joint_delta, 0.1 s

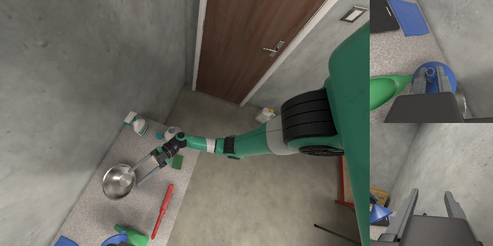R joints -4 1 81 -64 60 50, 388 15 409, 49 81 31, 75 -58 32, 46. L joints 40 -6 99 39 -46 14, 391 380 249, 85 12 -52, 51 -42 75, 17. Torso joints 614. Base. Head -75 69. Camera 215 -54 915, 10 -35 -93, -96 -27 0

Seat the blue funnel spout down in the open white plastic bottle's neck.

R563474586350619571500 L448458498694532524483 B500500500 E501500
